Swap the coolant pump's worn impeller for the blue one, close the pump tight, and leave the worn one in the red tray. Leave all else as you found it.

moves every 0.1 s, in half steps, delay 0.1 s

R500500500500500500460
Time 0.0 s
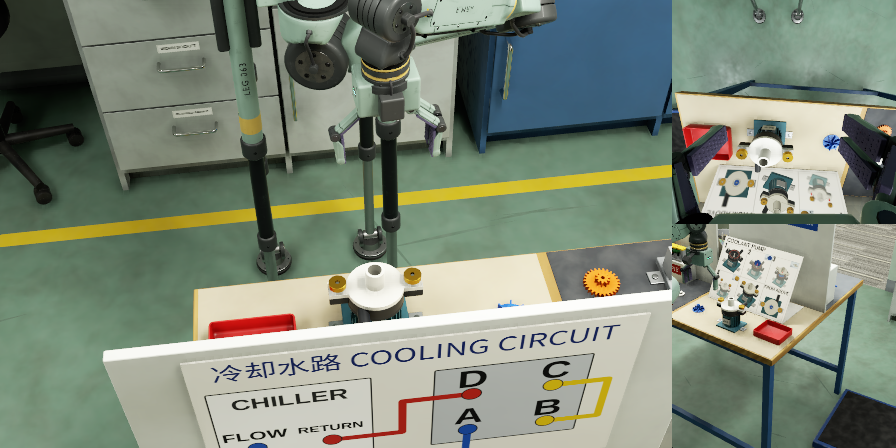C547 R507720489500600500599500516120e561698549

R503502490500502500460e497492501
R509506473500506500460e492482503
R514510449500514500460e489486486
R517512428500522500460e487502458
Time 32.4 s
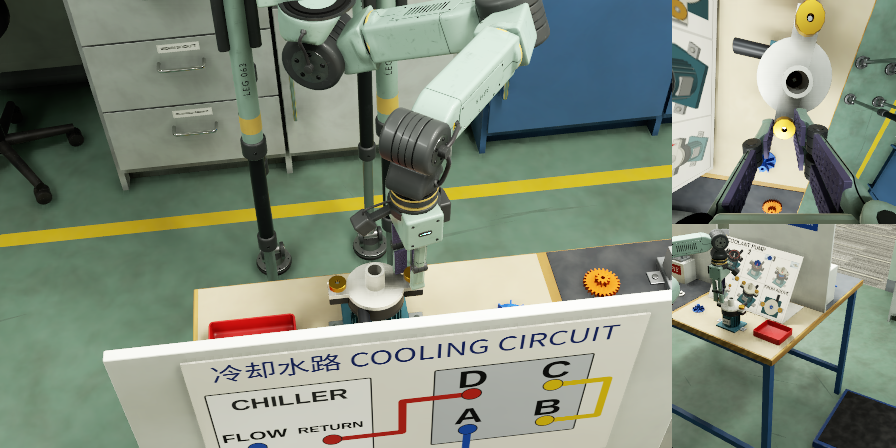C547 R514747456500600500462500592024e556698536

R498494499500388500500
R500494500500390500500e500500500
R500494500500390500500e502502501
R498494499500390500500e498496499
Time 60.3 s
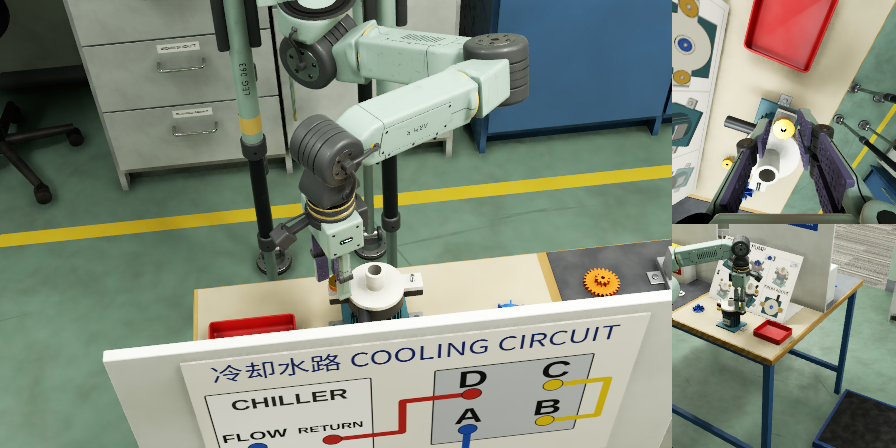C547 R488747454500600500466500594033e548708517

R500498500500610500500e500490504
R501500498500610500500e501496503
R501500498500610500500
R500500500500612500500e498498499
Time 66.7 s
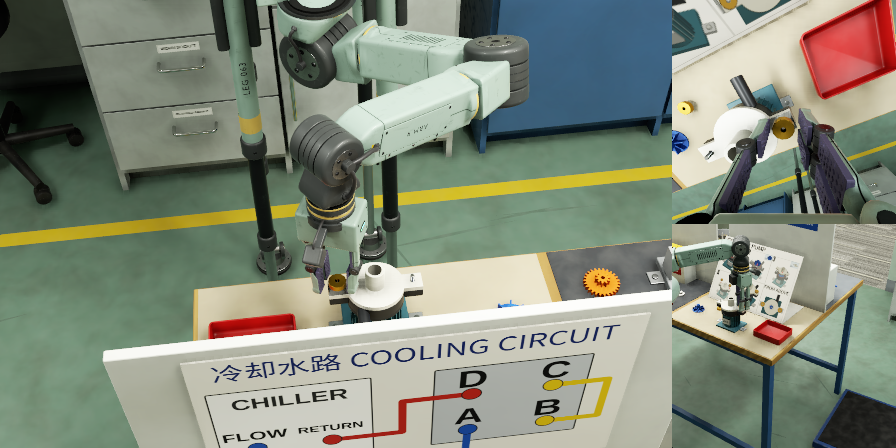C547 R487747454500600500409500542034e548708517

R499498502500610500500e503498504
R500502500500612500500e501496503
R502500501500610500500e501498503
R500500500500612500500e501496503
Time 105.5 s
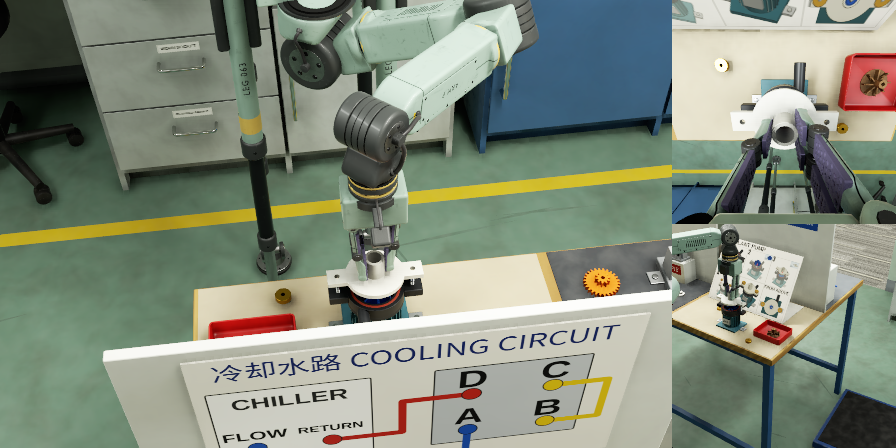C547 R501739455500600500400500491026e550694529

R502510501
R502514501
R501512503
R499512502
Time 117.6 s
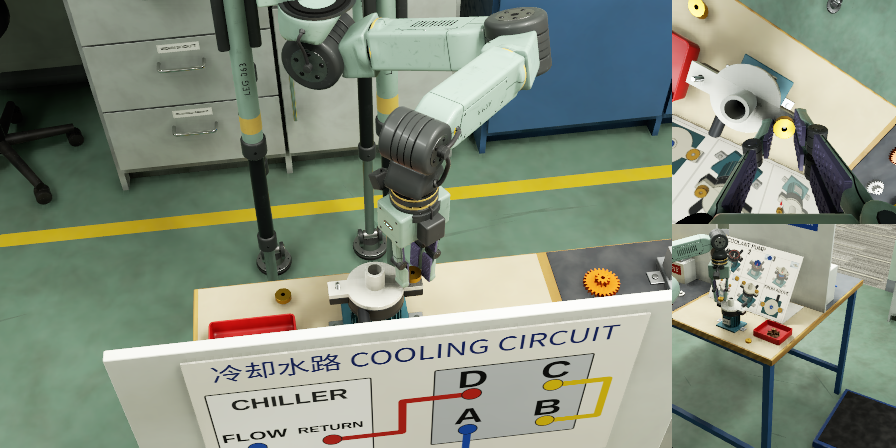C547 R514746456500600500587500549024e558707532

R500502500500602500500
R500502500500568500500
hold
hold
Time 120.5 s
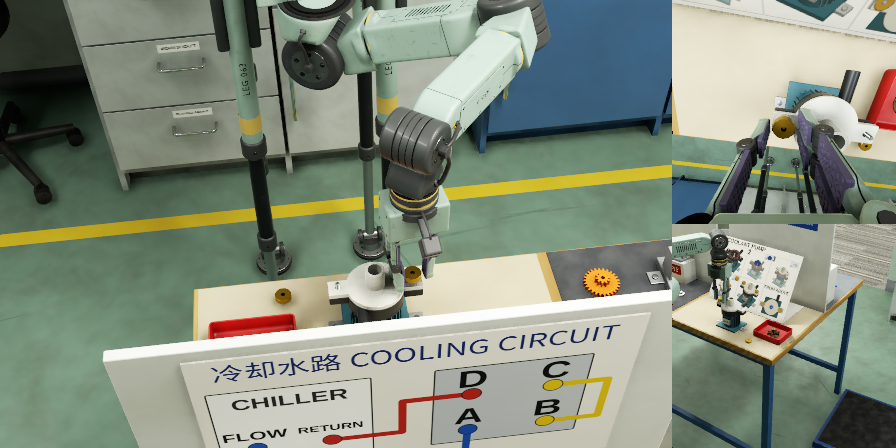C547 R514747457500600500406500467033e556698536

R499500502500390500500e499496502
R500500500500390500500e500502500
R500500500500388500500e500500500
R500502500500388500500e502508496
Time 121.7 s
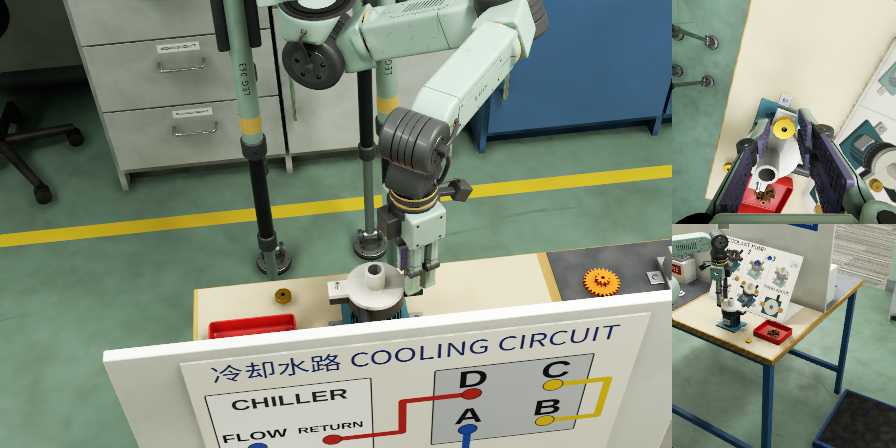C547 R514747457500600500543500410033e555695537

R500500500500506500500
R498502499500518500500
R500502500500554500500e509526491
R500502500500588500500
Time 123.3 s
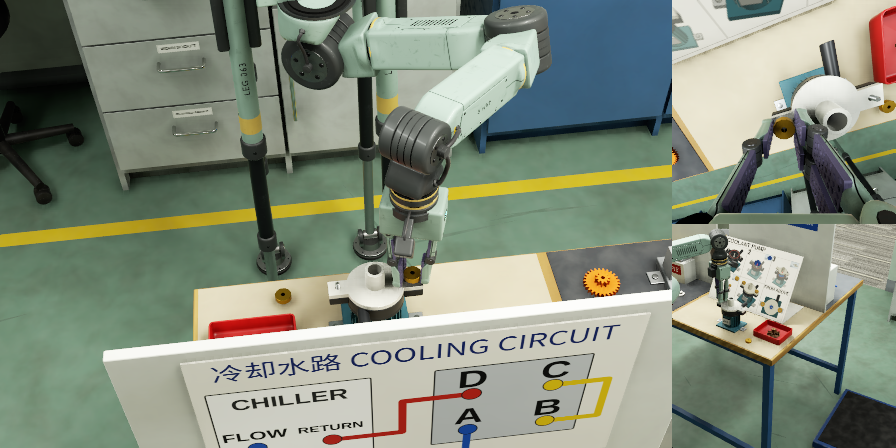C547 R514746456500600499405500533024e559707533

R501504503501610498500e501504498
R502504501500612500500e499496502
R502504501500610500500
R504504502501612498500e499496502
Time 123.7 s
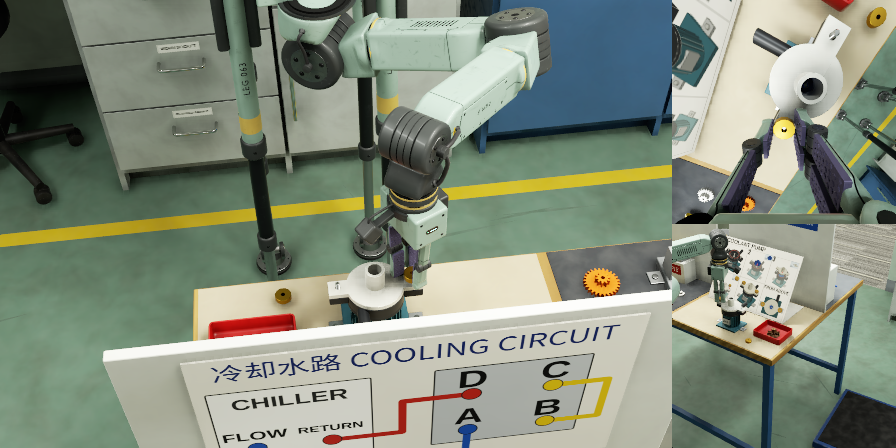C547 R514746456500600500456500590024e558707533

R504502502501612498500e499496502
R502502501501612498500
R502504501501610498500e501504498
R502504501500610500500e501496503
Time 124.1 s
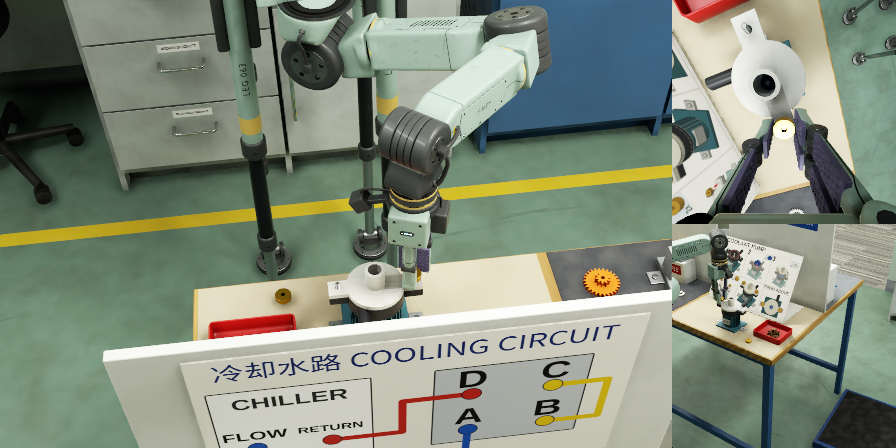C547 R514746456500600500535500594024e558707532

R502504501500610500500
R502504501500612500500e499496502
R502502501500612500500
R502502501500604500500e501506498
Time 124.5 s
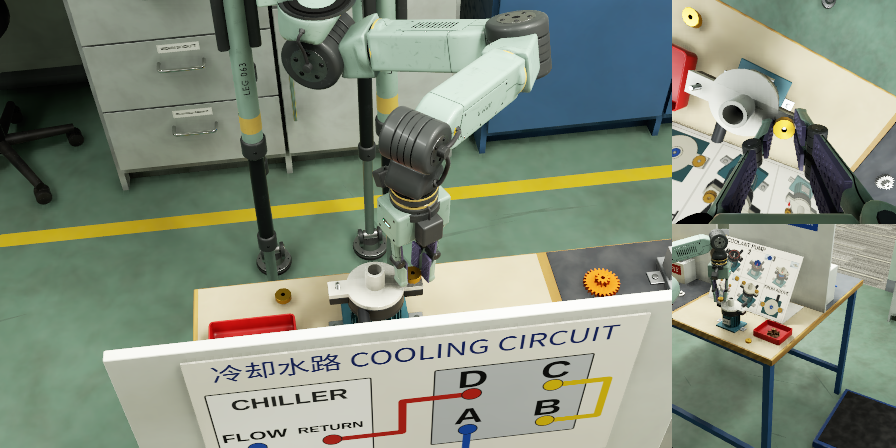C547 R514747457500600500591500541024e559707532

R500502500500566500500
R500502500
R500502500500504500500
hold
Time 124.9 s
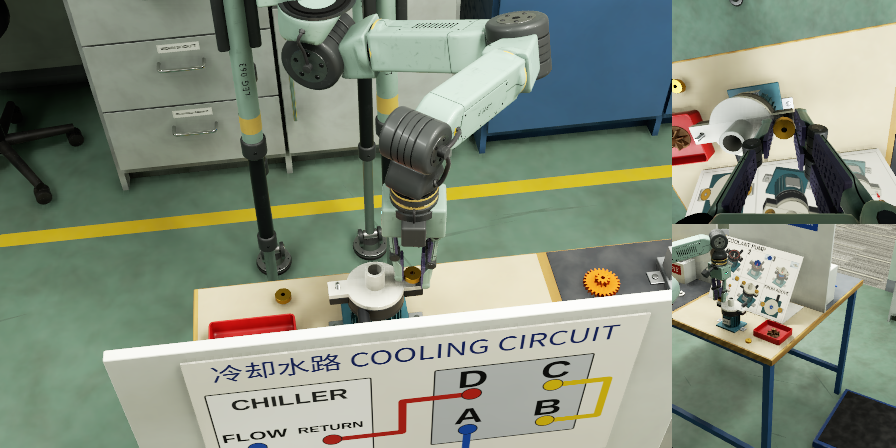C547 R514747457500600500600500493024e559708532

R500502500500500500515
R500502500500498500509
R500502500500496500500
R500500500500492500500
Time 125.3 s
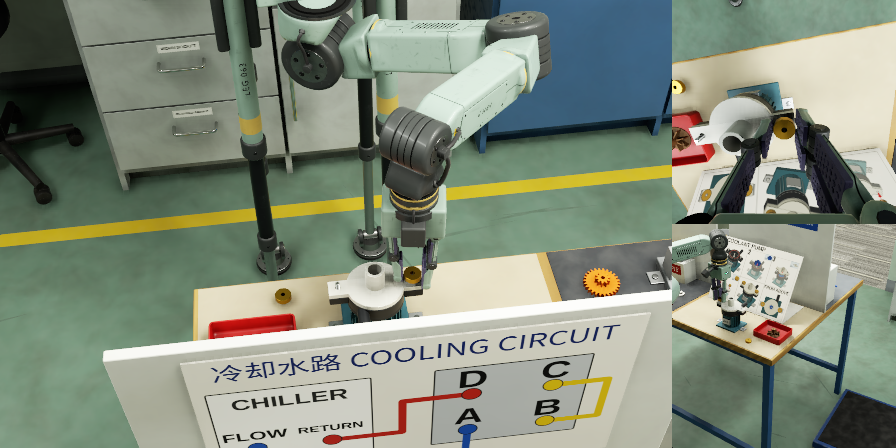C547 R514747457500600500600500493030e559708532

R500498500500482500500
R500500500500448500500
R502500501500412500500
R502500501500392500500
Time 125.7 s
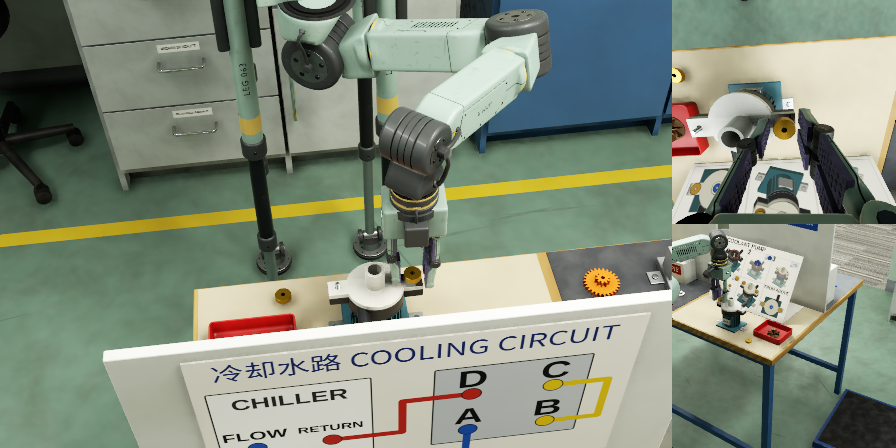C547 R514747457500600500599500510033e559707533

R501500498500390500500
R500500500500390500500
R500500500500388500500
R500498500500390500500e495480506
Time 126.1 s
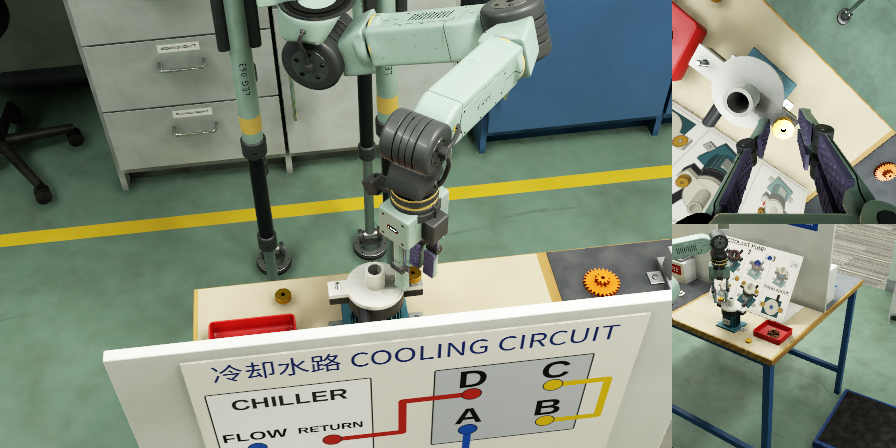C547 R515747457500600500563500578033e557701535

R498498499500390500500e497492501
R498500499500390500500e497494501
R500500500500390500500e500502500
R500500500500388500500e500500500
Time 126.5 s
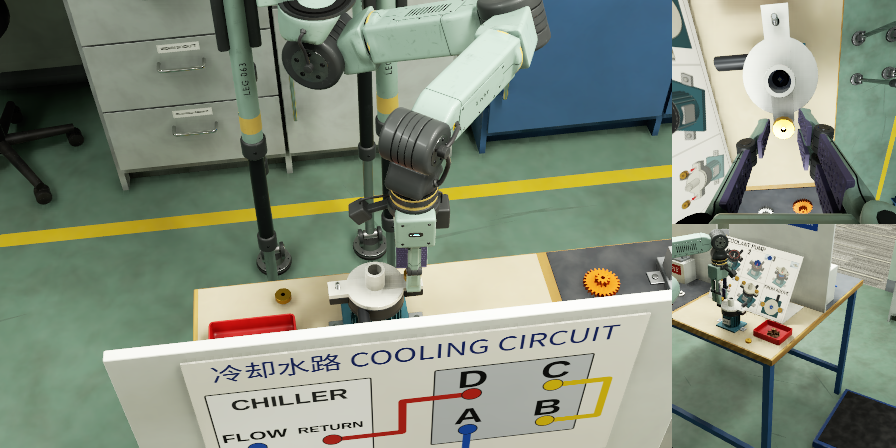C547 R514747457500600500489500599033e556698536

R500500500500388500500e504508497
R500500500500390500500
R500500500500390500500e501504498
R500500500500388500500
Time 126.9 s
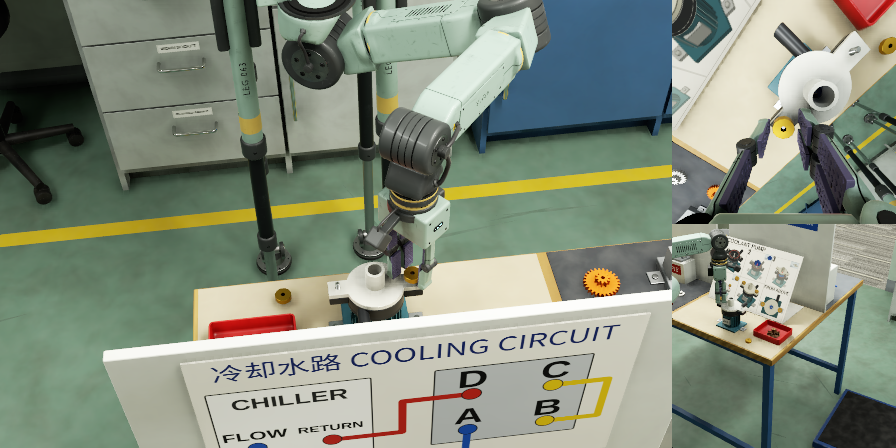C547 R514747457500600500422500562033e556698535

R500500500500390500500e502504501
R502500501500388500500e500502500
R500502500500388500500e500500500
R501500498500390500500e500500500
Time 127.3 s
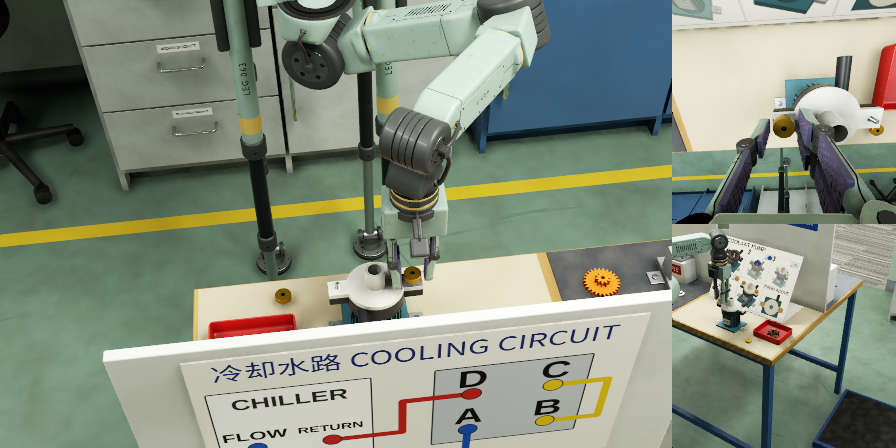C547 R514747457500600500401500487033e556698536

R500498500500390500500
R500500500500388500500e501504498
R499500502500388500500e502502501
R500502500500392500500e504512495
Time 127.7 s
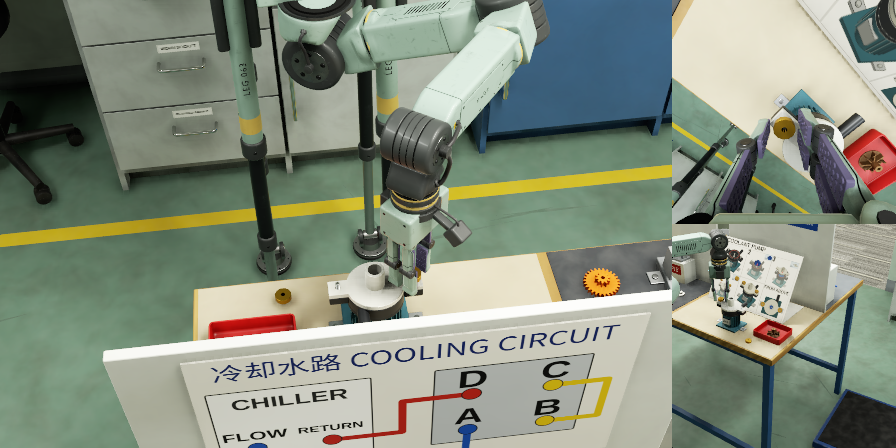C547 R515746457500600500441500419033e556697536

R500500500500392500500e500498500
R500500500500390500500e499502497
R500500500500394500500e500502500
R500500500500432500500
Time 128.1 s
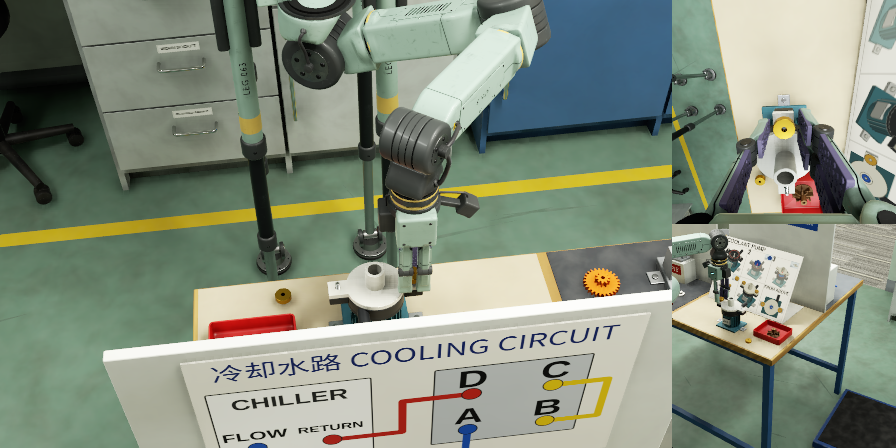C547 R514747457500600500515500401033e557698536

hold
R500500500500496500500
hold
hold
R500500500500502500481
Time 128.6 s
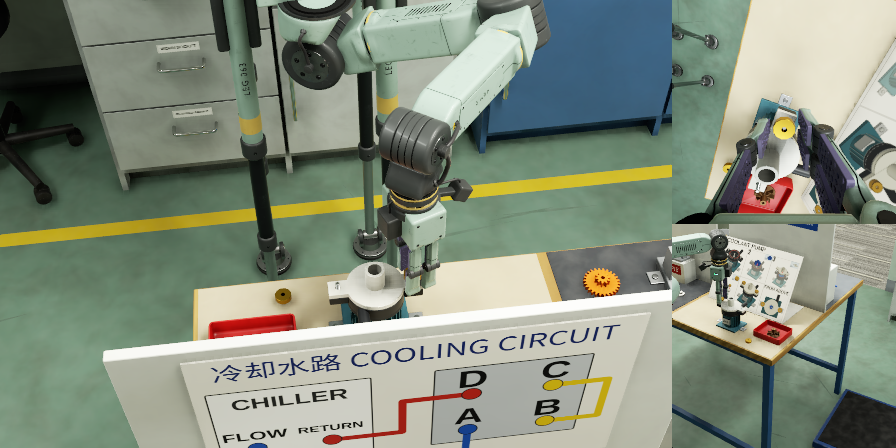C547 R514747457500600500544500410033e556698536

hold
R500500500500508500500
R500500500500518500500
R500500500500552500500
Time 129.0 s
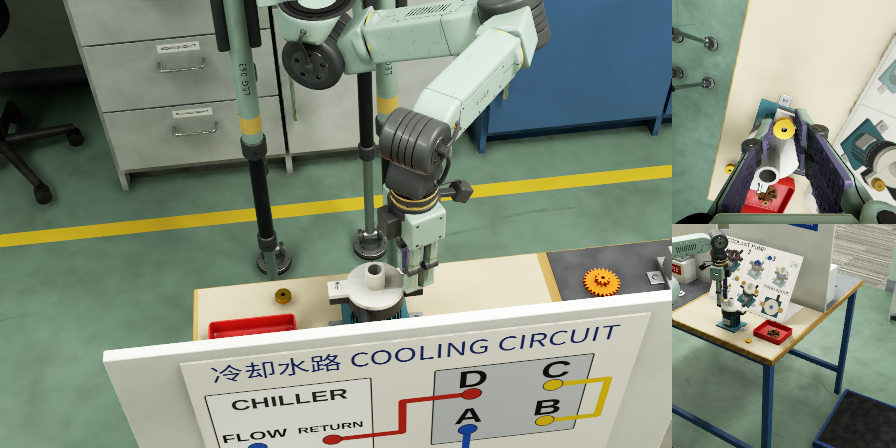C547 R514747457500600500540500408025e557698536

R500500500500588500500
R500500500500608500500
R500500500500610500500e508540484
R500500500500612500500
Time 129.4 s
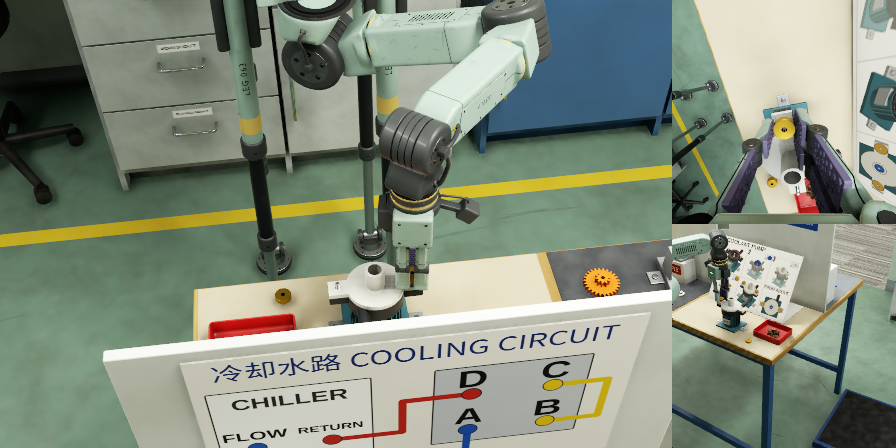C547 R514747457500600500479500402024e558703534

R500500500500610500500e503514495
R500500500500612500500e498496499
R500500500500610500500
R500500500500610500500e499496502
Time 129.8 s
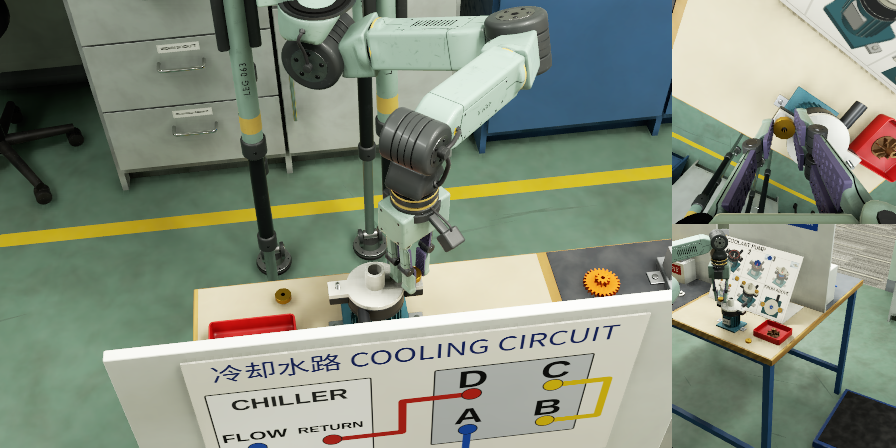C547 R514747456500600500416500446024e559707533

R500502500500612500500
R500502500500612500500e500500500
R500502500500612500500e499494502
R500502500500610500500
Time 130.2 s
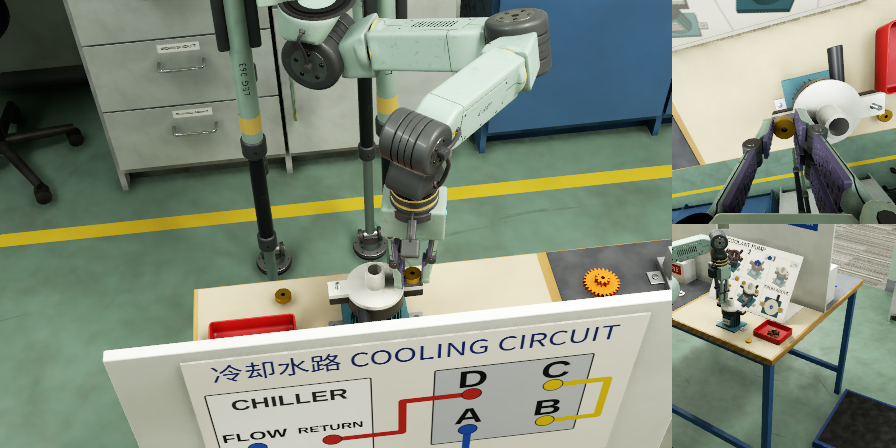C547 R514747456500600500403500523024e559707532

R500502500500610500500e500500500
R500502500500610500500e499496502
R500502500500610500500
R500502500500610500500e499496502
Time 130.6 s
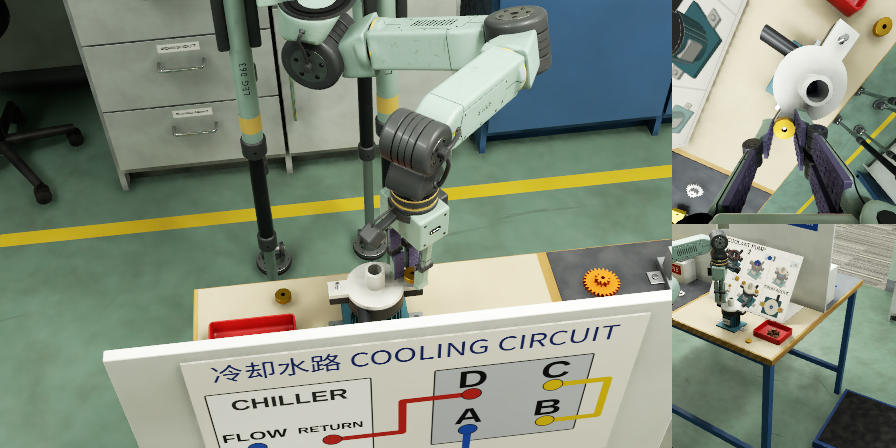C547 R514747456500600500449500586024e558707533

R500502500500610500500
R500502500500610500500e501504498
R500502500500612500500e499496502
R500502500500612500500
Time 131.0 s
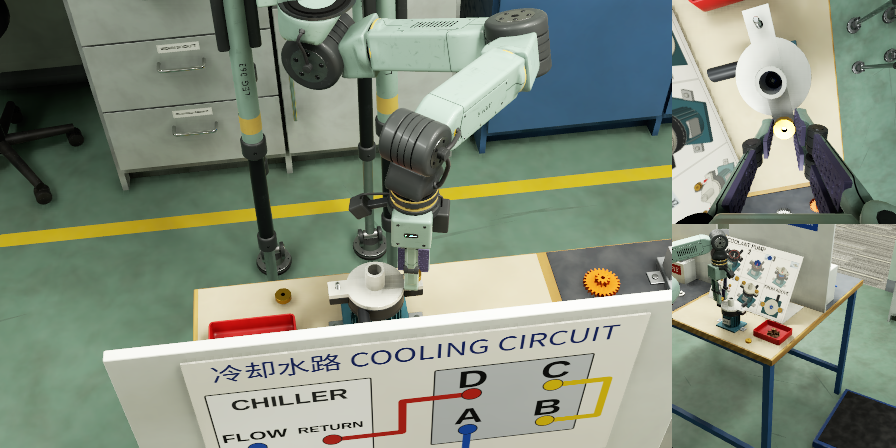C547 R514747456500600500525500597024e558707532

R500502500500610500500e503510499
R500502500500610500500e501496503
R500500500500610500500
R500500500500610500500e501500503
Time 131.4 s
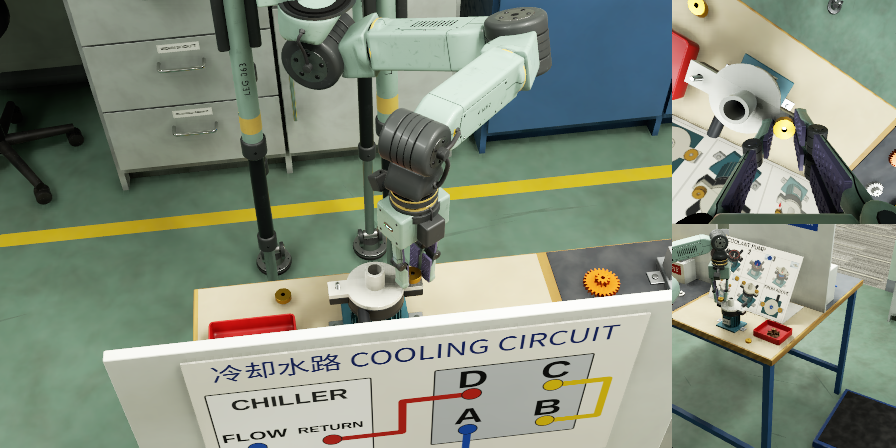C547 R514747456500600500587500550024e558707532

R500500500500604500500e500494504
R500500500500570500500
hold
hold
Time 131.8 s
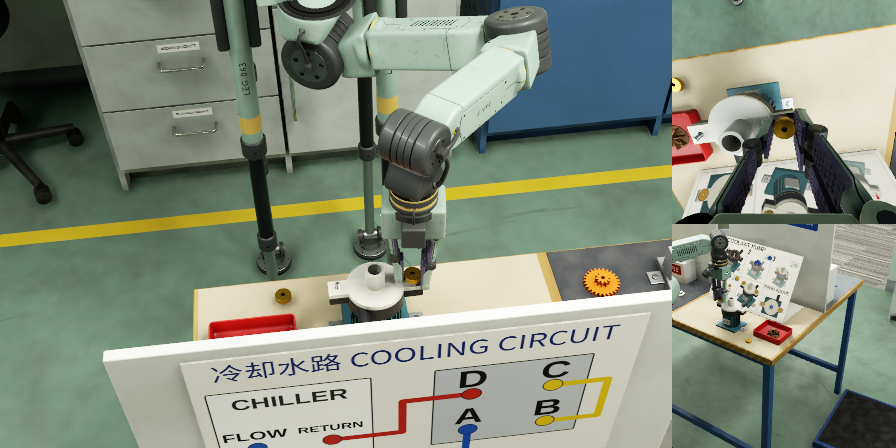C547 R514747456500600500600500493024e558707532

hold
R500500500500498500515
R502500501500498500509
R502500501500494500500
R500500500500482500500
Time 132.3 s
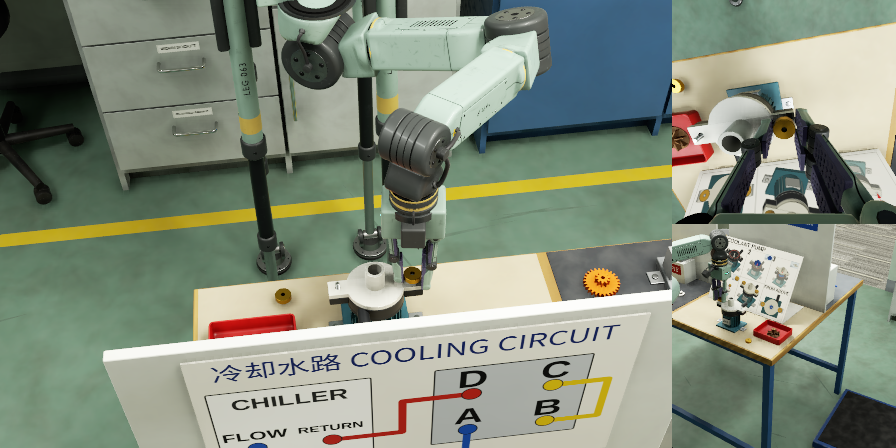C547 R514747457500600500600500493029e558707532

R500500500500446500500
R501500498500412500500
R501498498498394499500
R500500500500390500500e490460515
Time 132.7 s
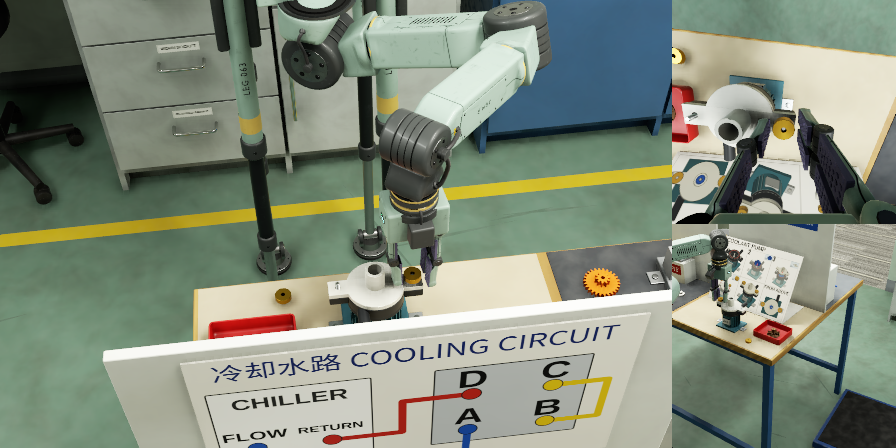C547 R515747456500600500596500529033e558704533

R499500502500390500500
R502500501500390500500e497488505
R500500500500390500500
R500500500499388502500e502504501
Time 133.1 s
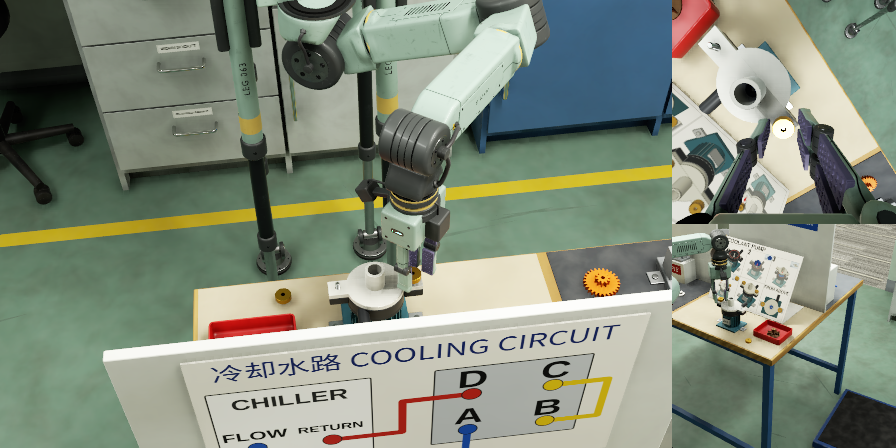C547 R515747457501600500547499588033e556698536

R500498500498390499500e502504501
R500500500500392500500e504510497
R500500500500390500500e501504498
R500502500500390500500e499496502
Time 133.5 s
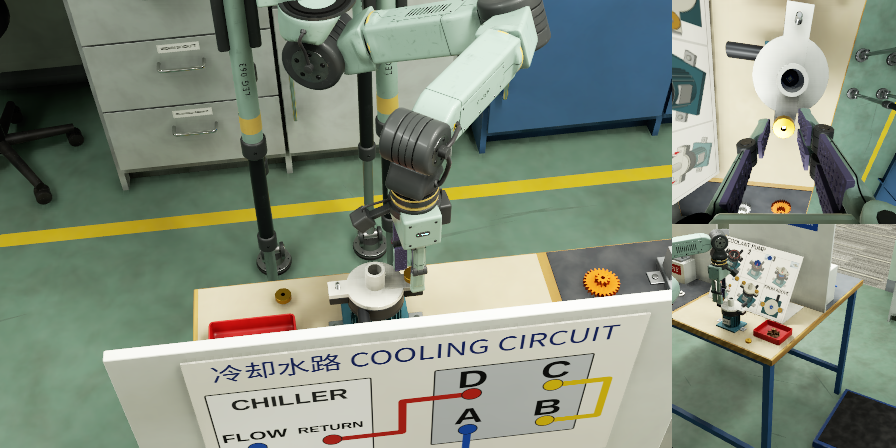C547 R515747457500600500469500595033e557699536

R500500500500390500500e500500500
R498500499500390500500
R498500499500388500500e501504498
R500500500500390500500e500500500
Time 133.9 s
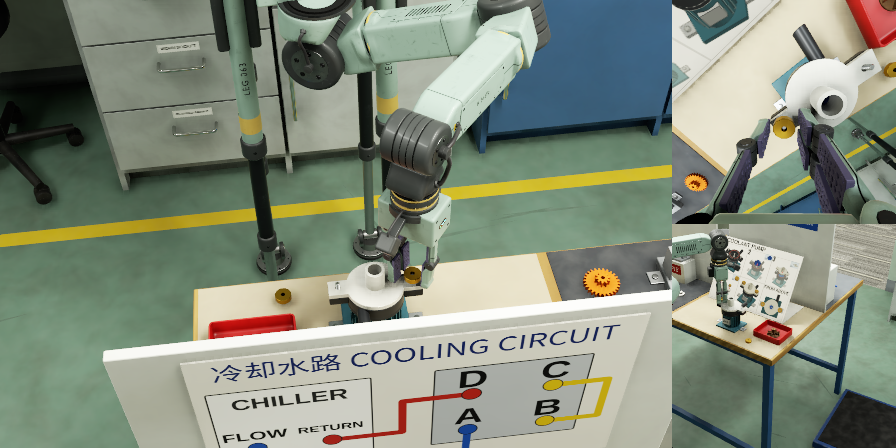C547 R514747456500600500411500545033e556698536

R500502500500390500500e503506499
R500500500500390500500e500500500
R499500502500388500500e499496502
R502498501500388500500e500500500
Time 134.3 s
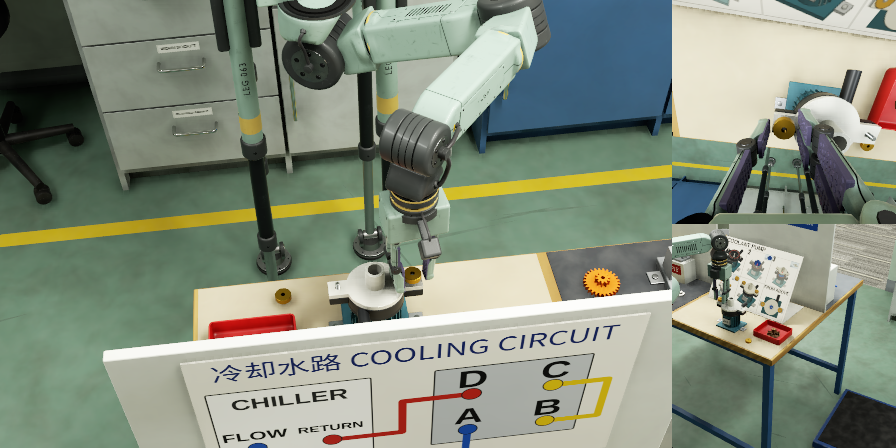C547 R514747456500600500405500468033e556698536

R500500500500388500500e500500500
R500500500500390500500e502508496
R500500500500390500500
R500500500500388500500e501504498
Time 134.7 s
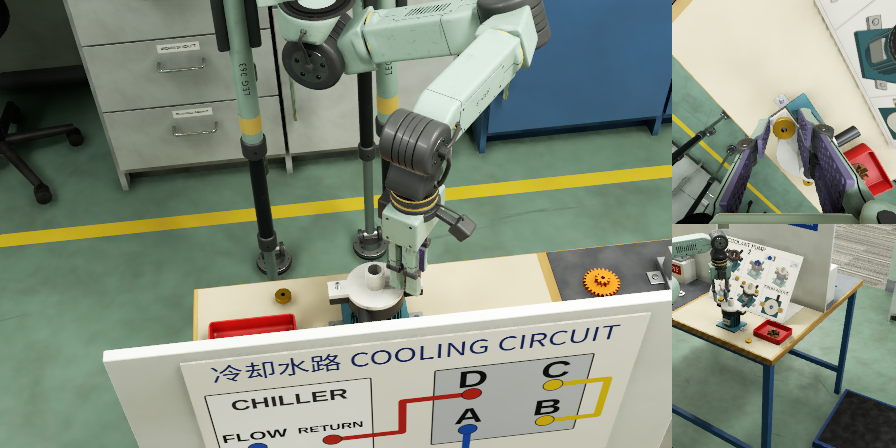C547 R514747457500600500457500410033e557698536

R500500500500388500500e500500500
R500500500500396500500
R500498500500434500500
hold
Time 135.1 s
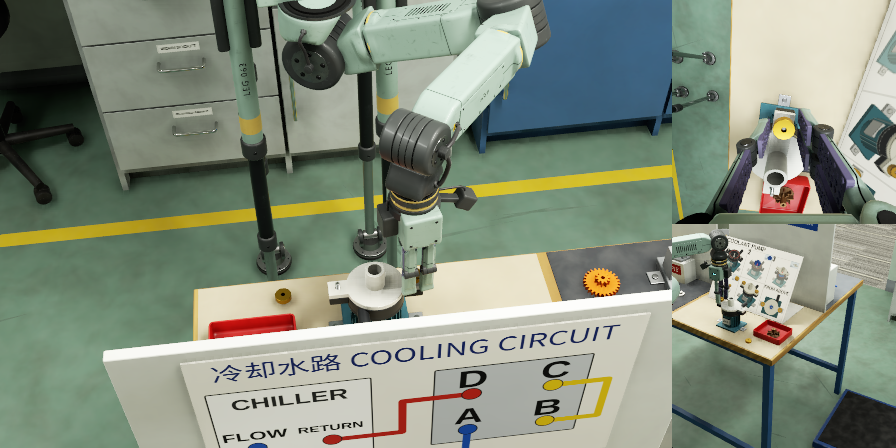C547 R514747456500600500533500406033e556697536

hold
hold
R500500500500502500481
hold
